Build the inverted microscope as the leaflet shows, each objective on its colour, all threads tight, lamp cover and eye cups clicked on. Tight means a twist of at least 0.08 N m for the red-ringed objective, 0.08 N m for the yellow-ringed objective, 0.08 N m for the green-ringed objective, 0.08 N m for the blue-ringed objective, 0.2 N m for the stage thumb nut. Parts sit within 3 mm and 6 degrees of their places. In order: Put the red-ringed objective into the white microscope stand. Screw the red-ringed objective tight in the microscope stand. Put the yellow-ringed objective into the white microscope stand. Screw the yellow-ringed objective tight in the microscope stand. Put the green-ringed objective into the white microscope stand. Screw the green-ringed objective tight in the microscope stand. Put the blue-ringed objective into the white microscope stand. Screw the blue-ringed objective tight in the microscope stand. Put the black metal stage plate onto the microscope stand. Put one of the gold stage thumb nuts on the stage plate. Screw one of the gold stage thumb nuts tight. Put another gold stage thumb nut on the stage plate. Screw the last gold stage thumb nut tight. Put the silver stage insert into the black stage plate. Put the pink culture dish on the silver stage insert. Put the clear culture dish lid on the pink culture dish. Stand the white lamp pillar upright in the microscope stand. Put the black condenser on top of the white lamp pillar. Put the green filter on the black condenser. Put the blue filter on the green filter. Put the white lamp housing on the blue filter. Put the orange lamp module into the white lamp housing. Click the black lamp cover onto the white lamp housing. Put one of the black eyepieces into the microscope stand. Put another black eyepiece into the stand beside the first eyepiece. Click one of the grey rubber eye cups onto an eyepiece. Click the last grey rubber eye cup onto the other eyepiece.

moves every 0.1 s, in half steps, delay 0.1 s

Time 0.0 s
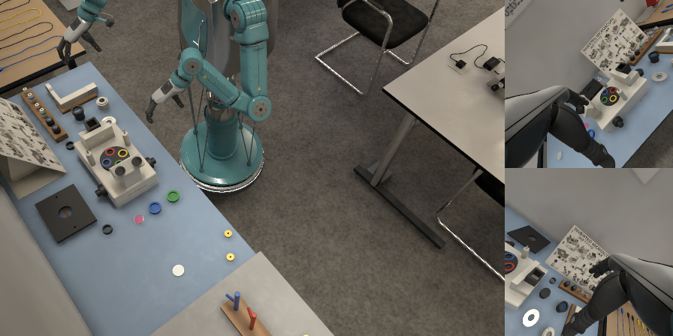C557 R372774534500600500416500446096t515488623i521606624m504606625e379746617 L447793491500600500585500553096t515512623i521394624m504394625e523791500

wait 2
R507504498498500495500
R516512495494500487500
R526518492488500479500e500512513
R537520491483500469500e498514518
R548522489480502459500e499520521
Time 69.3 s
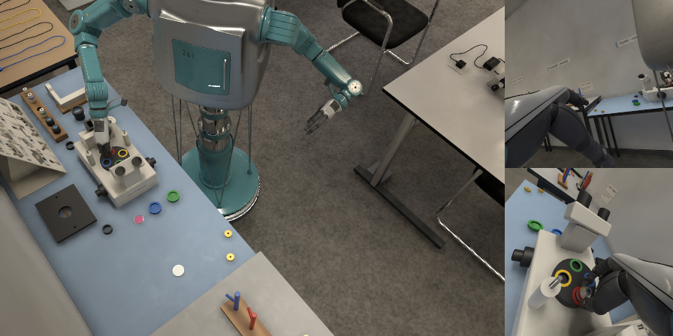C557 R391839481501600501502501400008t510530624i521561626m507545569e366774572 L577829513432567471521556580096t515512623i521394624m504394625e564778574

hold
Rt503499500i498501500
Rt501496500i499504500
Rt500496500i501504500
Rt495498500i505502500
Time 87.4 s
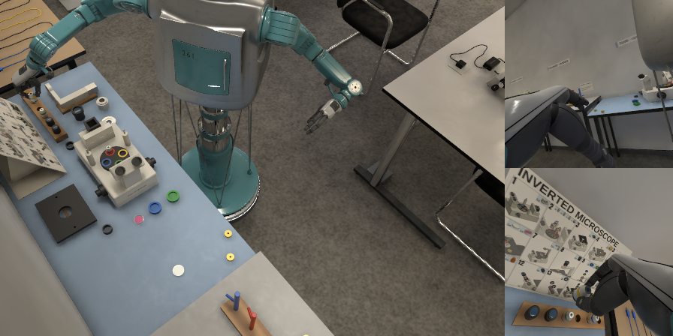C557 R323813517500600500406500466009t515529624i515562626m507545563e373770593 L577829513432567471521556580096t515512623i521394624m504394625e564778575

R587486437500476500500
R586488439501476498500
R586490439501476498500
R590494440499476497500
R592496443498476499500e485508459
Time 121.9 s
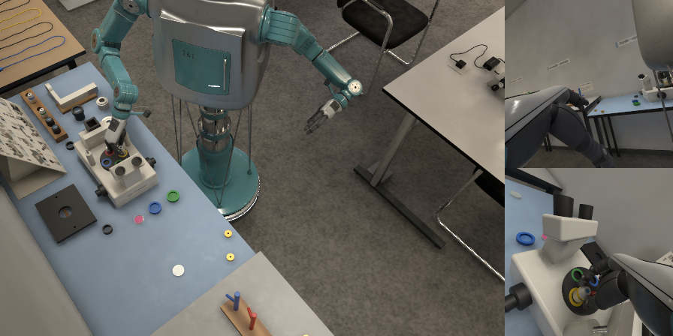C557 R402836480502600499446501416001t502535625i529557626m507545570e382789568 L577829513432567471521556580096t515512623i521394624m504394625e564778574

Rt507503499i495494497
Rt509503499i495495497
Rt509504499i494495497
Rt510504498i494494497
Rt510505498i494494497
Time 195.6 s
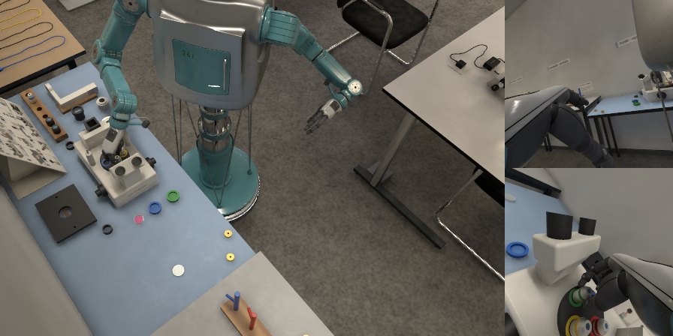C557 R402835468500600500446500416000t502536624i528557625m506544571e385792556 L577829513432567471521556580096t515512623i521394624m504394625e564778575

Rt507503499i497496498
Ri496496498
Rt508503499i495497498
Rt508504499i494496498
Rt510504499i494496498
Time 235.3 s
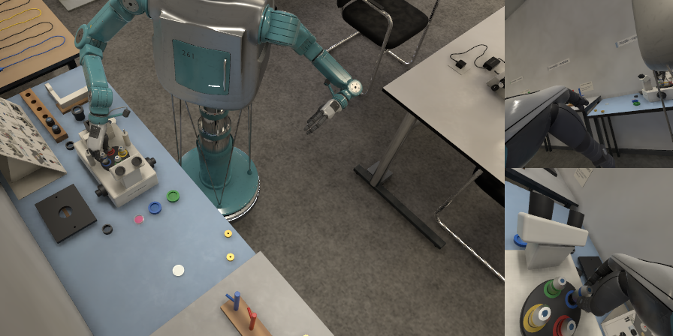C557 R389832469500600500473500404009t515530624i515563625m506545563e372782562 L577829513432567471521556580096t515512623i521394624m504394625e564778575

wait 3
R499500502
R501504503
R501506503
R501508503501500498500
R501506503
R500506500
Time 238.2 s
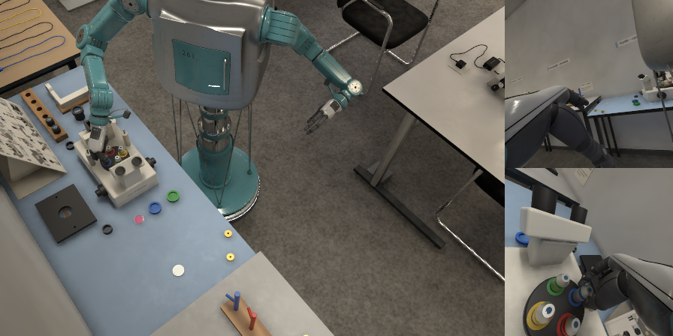C557 R390834469501600500473501404001t502536624i528558625m506545569e372782562 L577829513432567471521556580096t515512623i521394624m504394625e564778574

Rt508504499i495495498m500500501
Rt509504499i495496498
Rt510504498i494496497
Rt511505498i494495497
Rt511506498i494494498
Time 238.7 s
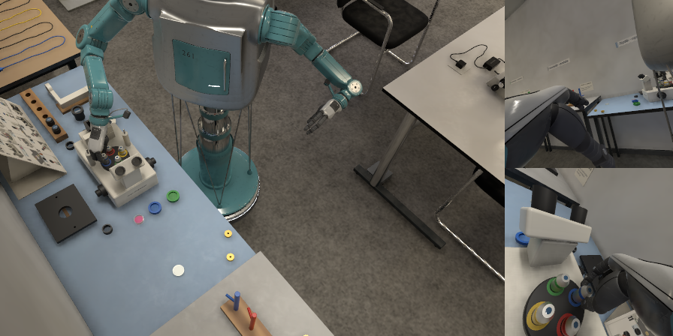C557 R389834469501600500473501404007t508531624i521562625m506545569e372782562 L577829513432567471521556580096t515512623i521394624m504394625e564778574

Rt509507498i495493498
R502498501t508508498
Rt504500500i498500500
Rt503496500i499503500
Rt501496500i499504500
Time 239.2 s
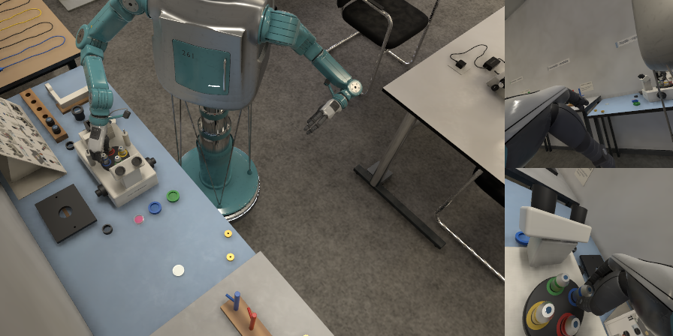C557 R390834469501600500473501404011t516528624i515565626m507545569e372782562 L577829513432567471521556580096t515512623i521394624m504394625e564778574

Rt496497499i503503499
Rt489501499i509500499
Rt485505500i514495500
Rt486507500i513493500
Rt493508500i506492500
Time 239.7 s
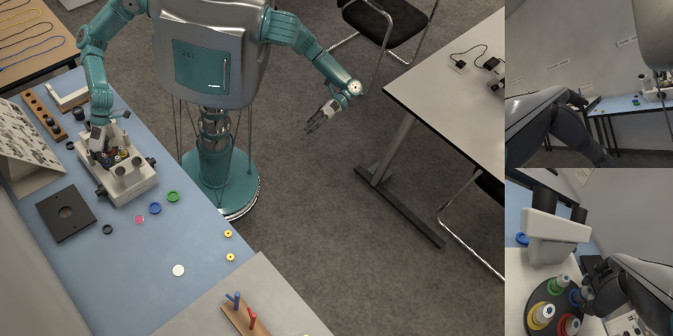C557 R390834469501600500473501404009t502529624i528564625m506545569e372782562 L577829513432567471521556580096t515512623i521394624m504394625e564778575

Rt501509500i499492499
Rt507509499i495491498
Rt508506500
Ri496495498
Rt507504499i495495498
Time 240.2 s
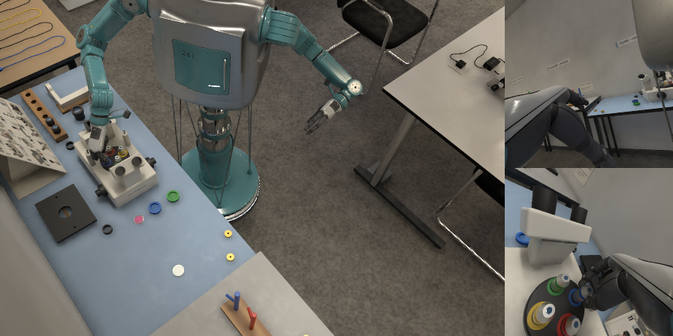C557 R390834469501600500473501404001t502535624i528558625m506545569e372782562 L577829513432567471521556580096t515512623i521394624m504394625e564778574

Rt509504499i495496498
Rt510504498i494496498
Rt511504498i494495498
Rt511506498i494494498
Rt510507498i494493498
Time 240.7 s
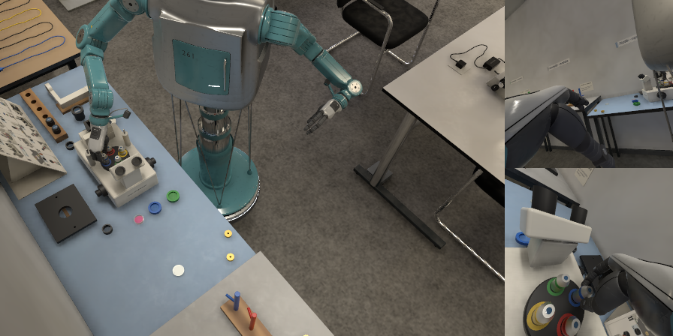C557 R390834469501600500473501404008t509530624i520563625m506545569e372782562 L577829513432567471521556580096t515512623i521394624m504394625e564778574

Rt509508498
Rt504501500i497500500
Rt503498499i499502499
Rt501496499i499504499
Rt499497499i501503499
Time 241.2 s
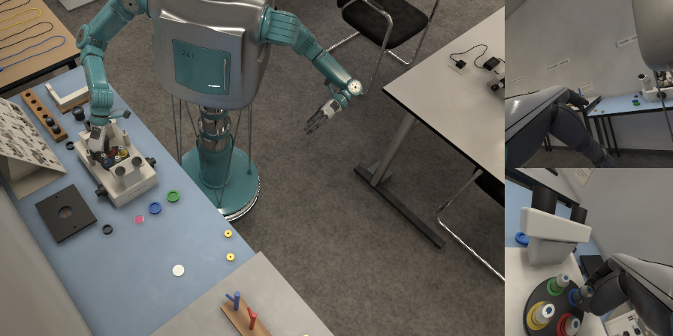C557 R390834469501600500473501404012t516528624i515566625m507545570e372782562 L577829513432567471521556580096t515512623i521394624m504394625e564778575

Rt492499500i507501500
Rt486503500i513497500
Rt485507500i514493500
Rt490508500i509492500
Rt498508500i501492499
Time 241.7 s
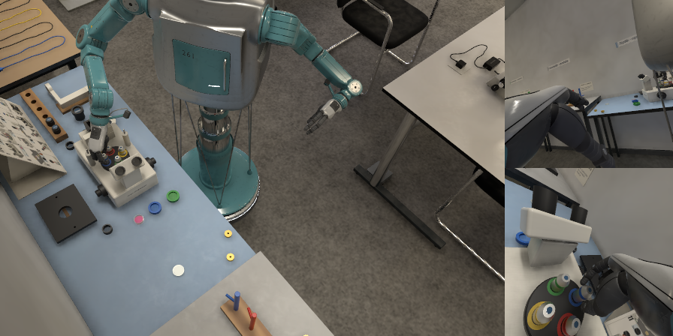C557 R390834469501600500473501404007t500531624i530562625m506545570e372782562 L577829513432567471521556580096t515512623i521394624m504394625e564778575

Rt505509500i496491499
Rt507509499i494492498
Rt507505500i496495499
Rt507504499i496495498
Rt509504499i496496498
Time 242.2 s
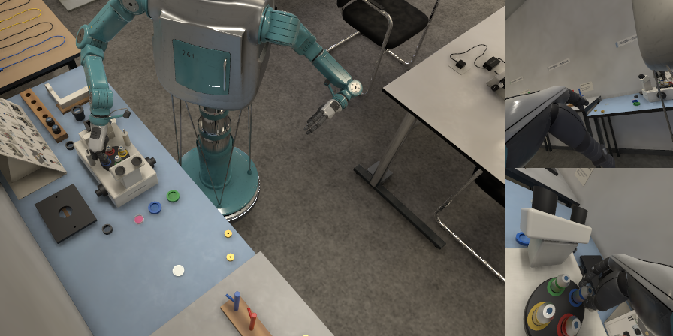C557 R390834469501600500473501404001t502535624i527558625m506545570e372782562 L577829513432567471521556580096t515512623i521394624m504394625e564778575

Rt510504499i495496498
Rt510504499i494496498
Rt511505498i494495497
Rt510506498i494494498
Rt509507498i495493498
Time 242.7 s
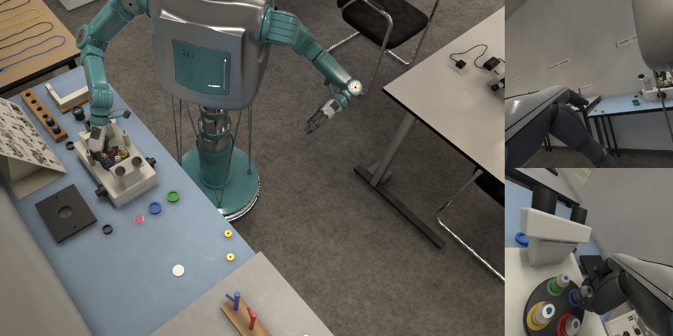C557 R390834469501600500473501404009t511530624i519563625m506545570e372782562 L577829513432567471521556580096t515512623i521394624m504394625e564778574

Rt507508498
Rt504499500i498501500
Rt502496499i499504499
Rt501496499
Rt495498499i504502499
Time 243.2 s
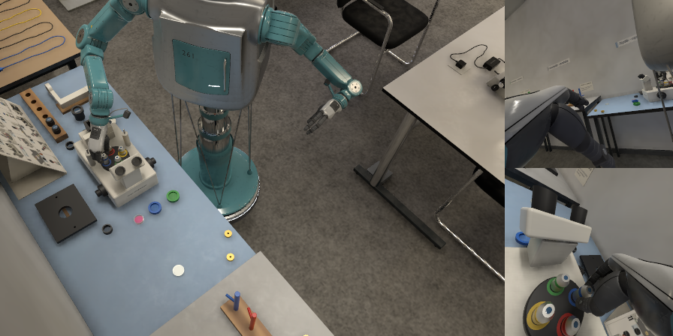C557 R390834469501600500473501404014t516527624i515567625m507545570e372782562 L577829513432567471521556580096t515512623i521394624m504394625e564778575

Rt489501500i511499500
Rt484506500i514494500
Rt488508500i512492500
Rt495508500i505492500
Rt502509500i498492499
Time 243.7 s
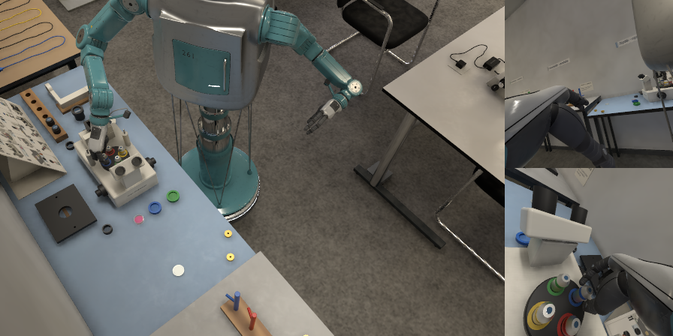C557 R390834469501600500473501404004t500533624i530560625m506545569e372782562 L577829513432567471521556580096t515512623i521394624m504394625e564778575

Rt507509499i495491498
Rt507505500i495494499
Rt507504500
Rt508504499i496496498
Rt509504499i495496498
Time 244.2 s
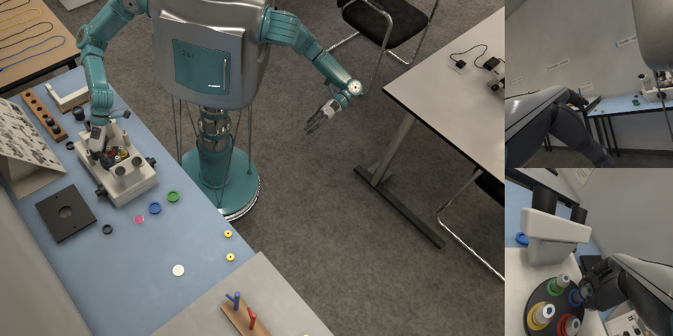C557 R390834469501600500473501404002t503534624i527559626m506545569e372782562 L577829513432567471521556580096t515512623i521394624m504394625e564778574

Rt510504498i494496497
Rt510505498i493495497
Rt510506498i493494498
Rt510507498
hold
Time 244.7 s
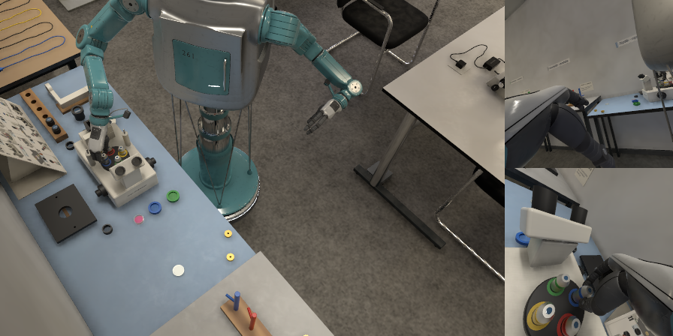C557 R390834469501600500473501404009t512530624i517564626m506545569e372782562 L577829513432567471521556580096t515512623i521394624m504394625e564778574

Rt504500500i498500500
Rt503497499i499503499
Rt502496499i499504499
Rt498497499i502503499
Rt490500500i508500500
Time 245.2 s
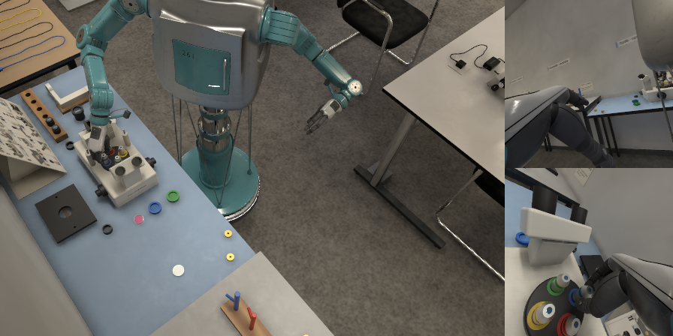C557 R390834469501600500473501404015t516526624i515567625m507545570e372782562 L577829513432567471521556580096t515512623i521394624m504394625e564778575

Rt485504500i513496500
Rt485507500i513493500
Rt492508500i508492500
Rt500509500i501492499
Rt506509499i496491498
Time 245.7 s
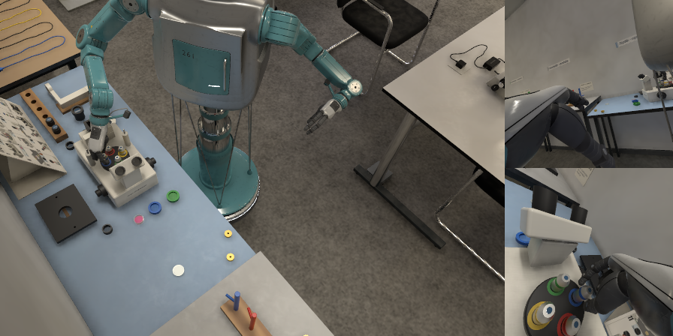C557 R390834469501600500473501404003t500534624i530559625m506545570e372782562 L577829513432567471521556580096t515512623i521394624m504394625e564778574

Rt507508499i494492498
Rt507504500i496495499
Ri496496499
Rt507502499i495496498
Rt508502499i494496498
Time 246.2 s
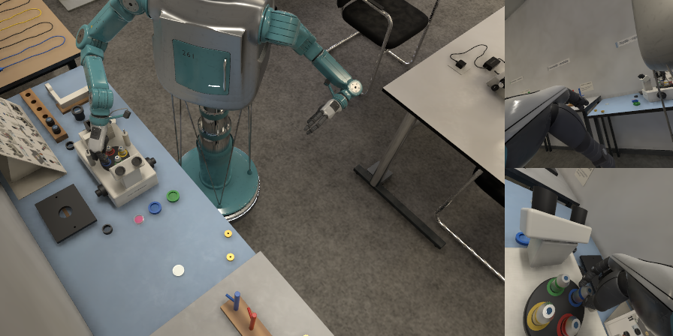C557 R390834469501600500473501404001t504535624i526559625m506545570e372782562 L577829513432567471521556580096t515512623i521394624m504394625e564778574

Rt510503498i494496497
Rt510504498i494495497
Rt509506498i494494498
Rt508507498
hold
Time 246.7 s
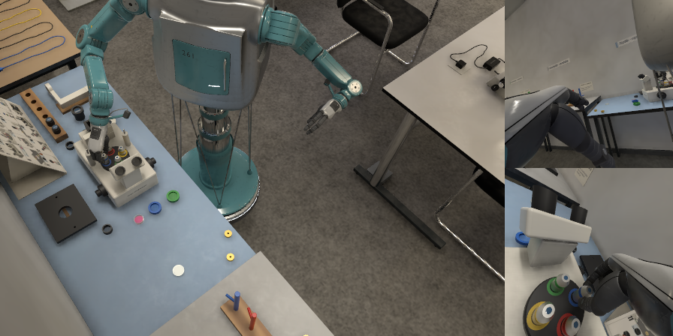C557 R390834469501600500473501404009t514530624i516564625m506545569e372782562 L577829513432567471521556580096t515512623i521394624m504394625e564778574

Rt503498500i499501500
Rt502495500i499504500
Rt500496500i500504500
Rt494498500i506502500
Rt487502500i512498500
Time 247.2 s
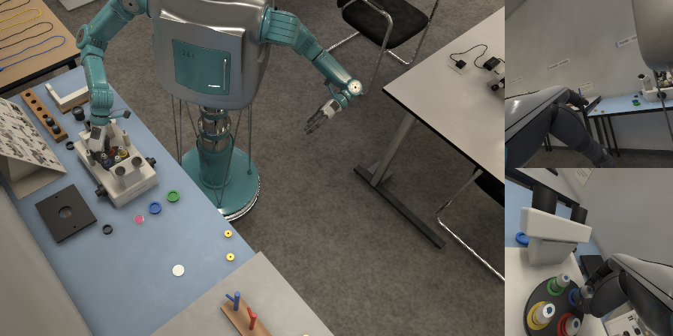C557 R390834469501600500473501404015t515526624i516568625m507545569e372782562 L577829513432567471521556580096t515512623i521394624m504394625e564778575

Rt484506500i514494500
Rt489508499i510492499
Rt497509500i503492499
Rt504509499i497491498
Rt507509499i495491498
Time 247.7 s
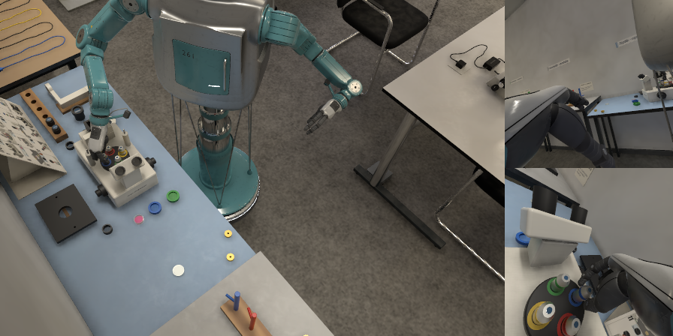C557 R390834469501600500473501404001t501535624i529558625m506545569e372782562 L577829513432567471521556580096t515512623i521394624m504394625e564778574

Rt507505500i495494499
Rt507504500
Rt508504499i495496498
Rt509504499i495496498
Rt510504498i494496497
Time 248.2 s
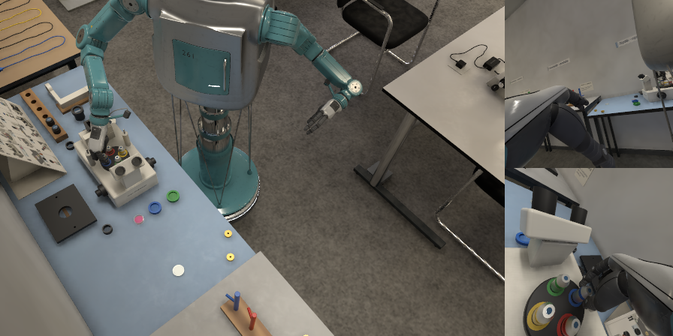C557 R390834469501600500473501404003t504534624i526560626m506545569e372782562 L577829513432567471521556580096t515512623i521394624m504394625e564778574

Rt511505498i494495497
Rt511506498i494494498
Ri495493498
Rt507508498
Rt503500500i498500500
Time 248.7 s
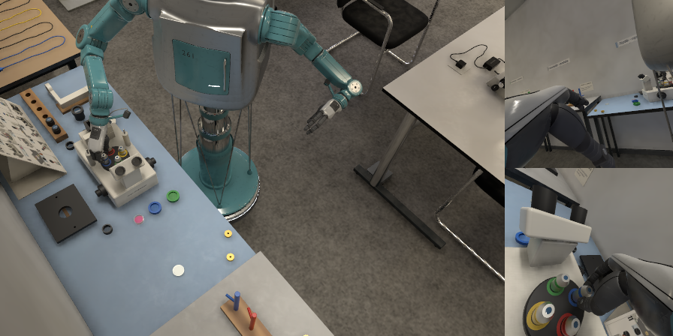C557 R390834469501600500473501404009t514530624i516564625m507545569e372782562 L577829513432567471521556580096t515512623i521394624m504394625e564778574

Rt502497500i499503500
Rt501496500i499504500
Rt496497499i503503499
Rt490500499i510500499
Rt485505500i514495500
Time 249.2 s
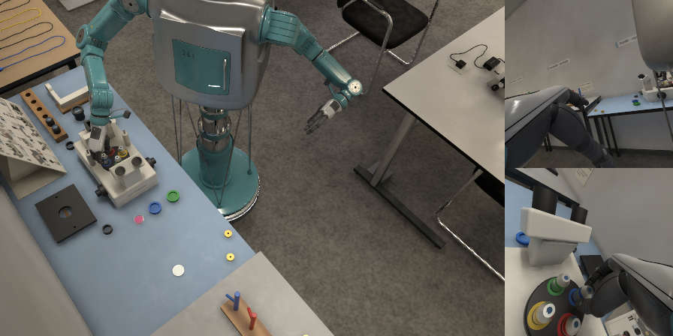C557 R390834469501600500473501404015t512526624i518567625m507545570e372782562 L577829513432567471521556580096t515512623i521394624m504394625e564778575

Rt486507500i513493500
Rt493508500i506492500
Rt501509500i499492499
Rt507509499i495491498
Rt508506500
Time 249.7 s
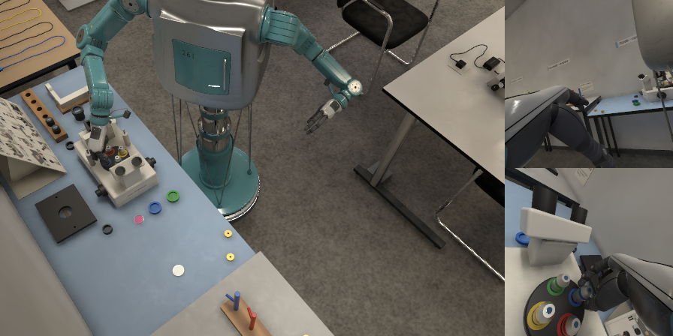C557 R390834469501600500473501404001t501536624i529558625m506545570e372782562 L577829513432567471521556580096t515512623i521394624m504394625e564778574

Ri496495498
Rt508504499i496495498
R500502500t509504499i495496498
Rt510504498i494496498
Rt510504498i493496498
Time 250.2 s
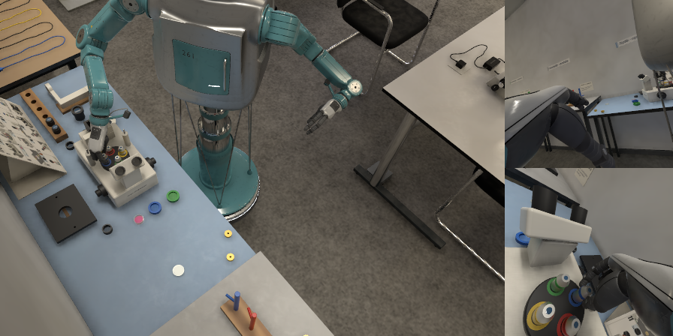C557 R390834469501600500473501404005t505533624i525560625m506545570e372782562 L577829513432567471521556580096t515512623i521394624m504394625e564778574

Rt511505498i493495498
Rt510507498i494494498
Rt509508498
Rt505501500i498500500
Rt503498500i499503500
